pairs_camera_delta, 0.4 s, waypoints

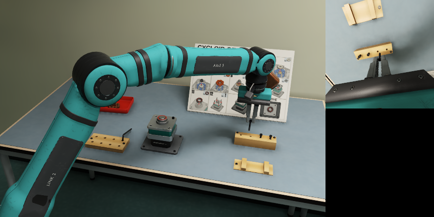R 322 38 1226, 0 87 49, -97 -12 23, 9. Camera 749, -1 -87 -49

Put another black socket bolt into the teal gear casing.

position x=-67 y=-39 z=-27 rotation rx=+0.0 ry=+0.0 rz=+0.1 grip=-9
